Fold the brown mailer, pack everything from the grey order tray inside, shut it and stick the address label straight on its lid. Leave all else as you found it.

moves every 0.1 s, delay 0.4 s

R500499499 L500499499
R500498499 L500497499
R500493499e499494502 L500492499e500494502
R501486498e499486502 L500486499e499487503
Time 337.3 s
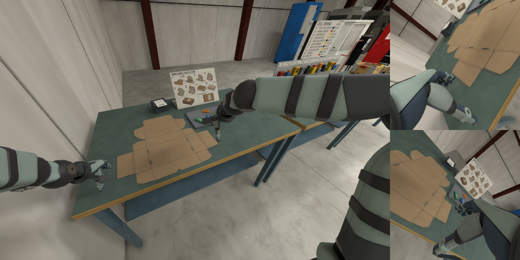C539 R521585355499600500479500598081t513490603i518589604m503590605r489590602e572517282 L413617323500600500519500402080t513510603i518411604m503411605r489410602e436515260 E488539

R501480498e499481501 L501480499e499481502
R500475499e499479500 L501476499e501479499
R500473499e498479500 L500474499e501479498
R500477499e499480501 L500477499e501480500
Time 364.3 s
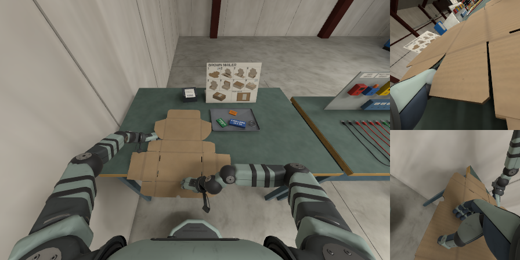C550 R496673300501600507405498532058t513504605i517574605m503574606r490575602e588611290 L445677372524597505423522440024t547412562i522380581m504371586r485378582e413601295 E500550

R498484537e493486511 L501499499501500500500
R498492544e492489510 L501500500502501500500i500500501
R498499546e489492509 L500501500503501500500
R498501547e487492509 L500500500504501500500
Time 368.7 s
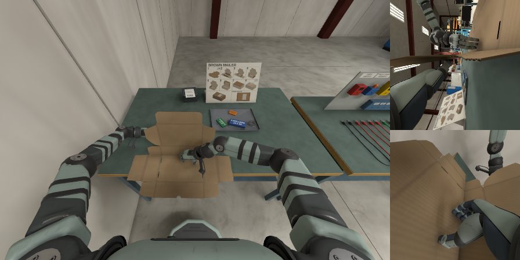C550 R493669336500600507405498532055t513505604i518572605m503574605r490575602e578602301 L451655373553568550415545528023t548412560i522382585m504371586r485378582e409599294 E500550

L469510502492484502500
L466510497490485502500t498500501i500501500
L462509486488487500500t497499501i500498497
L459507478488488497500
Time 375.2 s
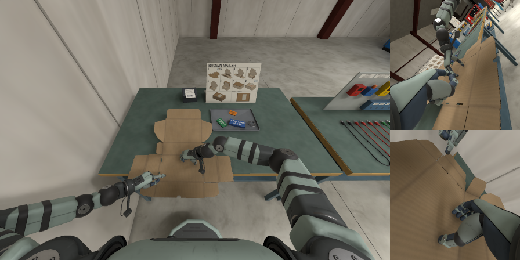C550 R493670336500600507405498532055t512505605i518572605m503574605r490575602e578602302 L456662303534590527430543444000t528434579i524408602m505466554r492469550e376584250 E500550

L517540479510501489500e531562509
L517541488508500490500
L512527495505500493500
L506510499
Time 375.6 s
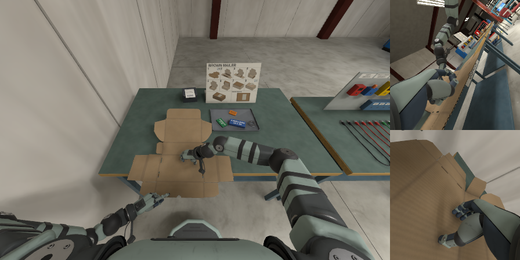C550 R493670336500600507405498532055t512505605i518572605m503574605r490575602e578602302 L463673286550578537438563453000t528434579i524408602m505466554r492469550e380597253 E500550

L501502501
hold
hold
L503500510
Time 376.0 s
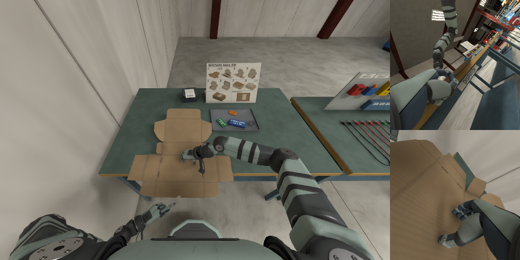C550 R493670336500600507405498532055t512505605i518572605m503574605r490575602e577602302 L469686282560566545447575460000t528434579i524408602m505466554r492469550e393620255 E500550

L507500522
L508495523499499501500
L507487516498499502500
L504479510496500505500
L501472509494500508500r500499500
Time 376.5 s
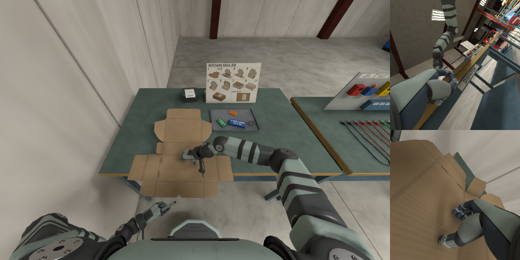C550 R493670336500600507405498532055t512505605i518572605m503574605r490575602e578602302 L470686285560566545447575460000t528434579i524408602m505466554r492469550e394620256 E500550

L501469510491500511500
L501469511490500513500e477457497
L501471514489500514500
L500473516489501514500
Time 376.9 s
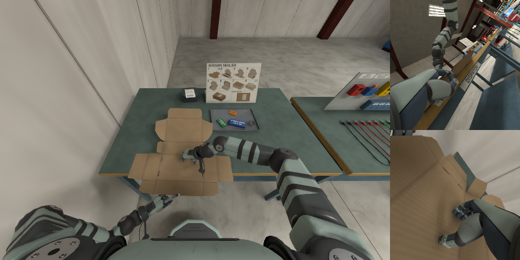C550 R493670337501600507405498532056t511506605i517574605m503574605r490575602e578602302 L472680291556571542443570457000t528434579i524408602m505466554r492469549e392615260 E500550

L500477518489501514500r500499501
L501480521489500514500
L502483524489500514500r500499502
L501486526489500514500
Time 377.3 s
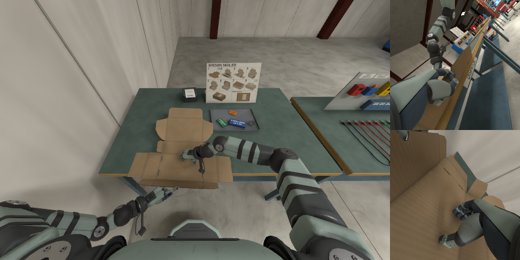C550 R493670337501600507405498532055t511506605i517574605m503574605r490575602e578602302 L471668294541586531432551448000t528434579i524408602m505466554r492468548e383598260 E500550

L501492528489500513500
L501498530491500512500
L500500523494499509500i498498499r500501500
L499500510r500501499
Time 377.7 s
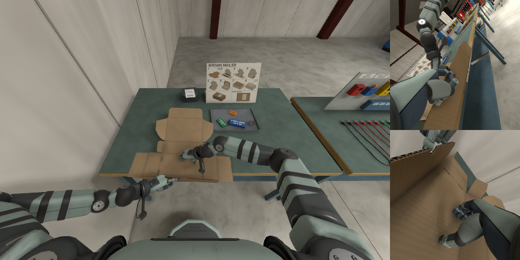C550 R493670337501600507405498532055t511506605i517574605m503574605r490575602e578602302 L470661302522596516423527442000t528434579i524408602m505466554r492468549e381587262 E500550

L491498495501498499500i497497499
R505512496 L481496482504499495500
L473499477506499493500i496498500
L470503477506499493500i496499500
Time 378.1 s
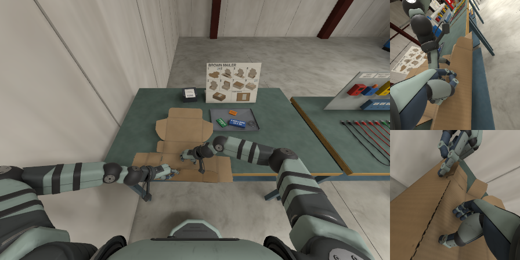C550 R492670336501600507405498532055t512506605i518575605m503574605r490575602e577602301 L469660311507600505420509441000t528434579i527409602m505466554r492468550e386580275 E500550

L469506478505500494500i496500500
L469507480503500495500i497500500
L468507481502500497500
L466506481501499498500
